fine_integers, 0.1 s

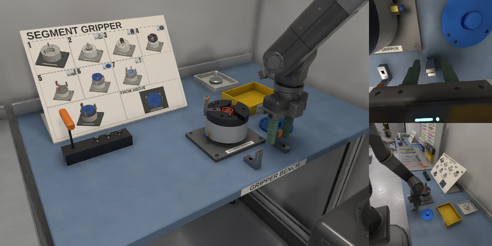R 376 9 31, 0 0 -100, -1 -100 0, 42. Base. Camera -38 579 459, 72 -48 -51, -55 -84 1
37634,918,3105,-31411,185,-13,4173,0,0,0

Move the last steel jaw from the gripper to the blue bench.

37577,915,3446,-31406,217,-3,4173,-18,-17,-1
